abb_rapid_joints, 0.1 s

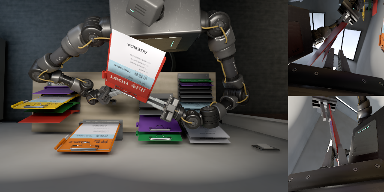R joints 38 63 -88 124 38 58 22, 324 -183 1191, -9 77 63, -72 38 -57, 12. L joints 59 27 -50 113 -44 35 63, 383 -34 1254, -46 -89 0, 88 -46 14, 12. Torso joints 830. Base. Camera 390 -56 2106, -4 -1 -100, 6 100 -1
T_ROB_R: MoveAbsJ [38.2,63.1,-88.4,123.7,38.0,58.3,22.3], vmax, fine, tool0;
T_ROB_R: g_MoveTo 11.8;
T_ROB_L: MoveAbsJ [59.4,26.7,-50.4,113.2,-43.9,34.7,62.8], vmax, fine, tool0;
T_ROB_L: g_MoveTo 11.9;
Set_torso [830.5];
Set_base [0.0,0.0,0.0];

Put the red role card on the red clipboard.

T_ROB_R: MoveAbsJ [37.9,62.9,-88.2,123.7,38.5,58.4,22.8], vmax, fine, tool0;
T_ROB_R: g_MoveTo 0.2;
T_ROB_L: MoveAbsJ [63.1,25.4,-50.7,108.4,-45.1,38.1,60.7], vmax, fine, tool0;
